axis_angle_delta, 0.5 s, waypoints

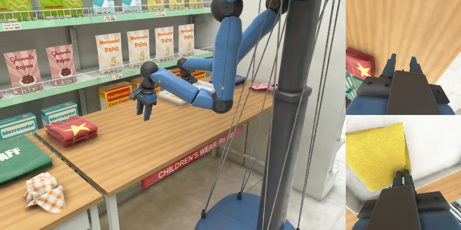R 606 -237 835, -2 -33 -94, -5 -94 33, 10. L 389 371 943, 26 -1 -97, -96 5 -26, 40. Base. Camera -519 1151 1454, 62 -67 -40, -74 -68 -1

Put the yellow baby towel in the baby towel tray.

right position: 0.0 0.5 0.0; rotation: -0.53 -0.84 -0.05 0.2; gripper: 0.0
left position: 0.0 0.0 0.0; rotation: -0.45 -0.89 -0.06 0.1
base: 0.0 0.0 0.0
